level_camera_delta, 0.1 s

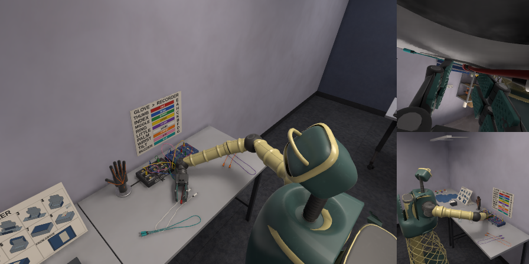R -73 1121 902, 2 29 -96, 100 -1 1, 42. Base. Camera 1152, 2 58 82, 100 -3 0

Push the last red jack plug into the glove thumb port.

R500502501500500500501 B500500500
